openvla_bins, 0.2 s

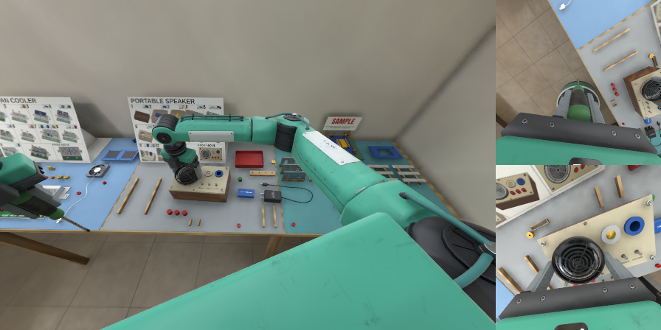R -239 31 653, 1 66 75, 97 19 -18, 96. L -457 94 368, -3 64 76, 67 -55 49, 29. Base. Head -20 49. Camera 614, 0 -66 -75

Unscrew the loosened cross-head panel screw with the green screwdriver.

128 130 131 128 128 128 213 128 128 128 128 128 128 0 128 128 128 128 128
